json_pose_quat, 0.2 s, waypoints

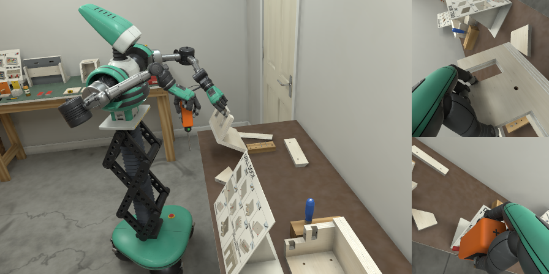R 402 -345 417, 0 -1 -100, 100 9 0, 34, tips 2 19 123, 24 65 125, 7 70 126, -10 43 55, -22 42 51. L 499 28 257, 53 17 -83, -29 96 1, 55, tips 16 0 125, 16 -95 126, 7 -45 63, -10 -43 56, -22 -42 51. Base. Camera 708 -1539 971, -17 86 -48, 98 15 -8
{"right": {"position": [0.402, -0.345, 0.417], "rotation": [0.004, 0.676, 0.737, -0.005], "gripper": 0.034, "thumb": [0.002, 0.019, 0.123], "index": [0.024, 0.065, 0.125], "middle": [0.007, 0.070, 0.126], "ring": [-0.010, 0.043, 0.055], "little": [-0.022, 0.042, 0.051]}, "left": {"position": [0.499, 0.028, 0.257], "rotation": [0.285, -0.141, 0.947, 0.045], "gripper": 0.055, "thumb": [0.016, 0.000, 0.125], "index": [0.016, -0.095, 0.126], "middle": [0.007, -0.045, 0.063], "ring": [-0.010, -0.043, 0.056], "little": [-0.022, -0.042, 0.051]}, "base": [0.000, 0.000, 0.000]}

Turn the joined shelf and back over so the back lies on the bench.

{"right": {"position": [0.401, -0.344, 0.419], "rotation": [0.002, 0.676, 0.737, -0.003], "gripper": 0.019, "thumb": [0.011, 0.054, 0.113], "index": [0.021, 0.050, 0.120], "middle": [0.005, 0.052, 0.119], "ring": [-0.011, 0.042, 0.056]}, "left": {"position": [0.501, 0.028, 0.259], "rotation": [0.280, -0.004, 0.960, 0.005], "gripper": 0.039, "thumb": [0.015, -0.039, 0.121], "index": [0.017, -0.060, 0.125], "ring": [-0.011, -0.043, 0.056]}}
